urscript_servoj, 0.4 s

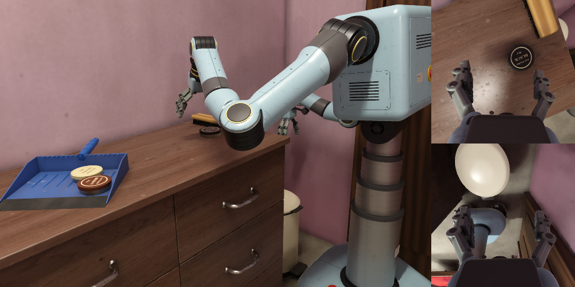R joints 30 0 87 0 -115 0, 501 -241 655, -9 0 -100, 0 -100 0, 104. L joints 25 57 123 69 -96 6, 472 360 896, 40 -20 -90, -45 -90 0, 104. Torso joints 306. Camera -375 1133 1150, 67 -68 -30, -72 -70 -4
servoj([0.5170, -0.0010, 1.5227, -0.0022, -2.0073, -0.0001]) # right
rq_move(0) # right
servoj([0.4314, 0.9941, 2.1458, 1.2001, -1.6837, 0.0962]) # left
rq_move(1) # left
set_torso([0.306])

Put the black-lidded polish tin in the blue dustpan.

servoj([0.5168, -0.0010, 1.5230, -0.0013, -2.0075, 0.0002]) # right
servoj([0.4375, 0.6666, 2.2052, 0.9345, -1.8613, 0.0469]) # left
